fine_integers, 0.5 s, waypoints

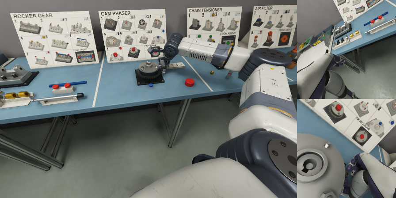R 613 -427 -2, 0 0 -100, 93 -37 0, 13, tips 17 27 107, 17 66 108, 6 43 74, -10 40 66, -21 39 60. L 399 400 164, 0 0 -100, -100 0 0, 96, tips 15 12 123, 21 -106 124, 4 -106 125, -13 -107 122, -28 -104 102. Base. Head -31 46. Camera 119 -41 385, 60 -35 -72, -51 -86 0
61325,-42677,-191,-25953,-17638,19,1254,1706,2732,10674,1732,6632,10813,578,4339,7432,-971,4037,6626,-2143,3936,5967,39949,40014,16436,22218,-22197,-3,9600,1508,1199,12309,2108,-10566,12423,401,-10620,12530,-1251,-10689,12155,-2812,-10438,10221,0,0,0,-5325,8011

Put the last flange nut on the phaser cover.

61325,-42650,-368,-25973,-17626,4,507,1806,3232,10674,1835,6127,10796,568,4349,7453,-975,3972,6560,-2133,3944,5944,39961,39981,16443,22217,-22197,-3,9600,1508,1199,12309,2108,-10565,12424,401,-10620,12530,-1251,-10689,12155,-2812,-10438,10221,-2,-1,0,-5321,8011
